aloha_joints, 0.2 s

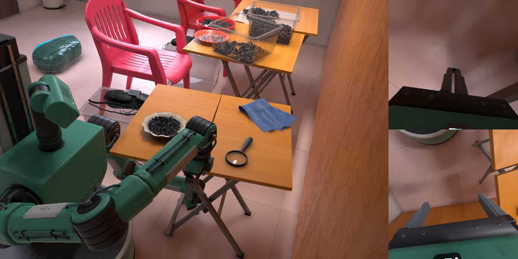R joints 119 5 -91 79 119 -97 76, 529 87 669, 0 0 -100, 0 100 0, 110. L joints -6 25 7 96 17 -92 125, 421 487 55, 0 15 -99, -78 -62 -9, 7. Torso joints 68. Camera 761 -674 1453, -26 77 -58, 93 36 6
[-0.105, 0.436, 0.124, 1.673, 0.291, -1.600, 2.180, 0.06, 2.085, 0.086, -1.584, 1.379, 2.069, -1.695, 1.322, 1.00, 0.068]

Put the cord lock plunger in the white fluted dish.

[-0.130, 0.402, 0.178, 1.716, 0.308, -1.593, 2.253, 0.00, 2.086, 0.086, -1.584, 1.378, 2.069, -1.695, 1.321, 1.00, 0.067]
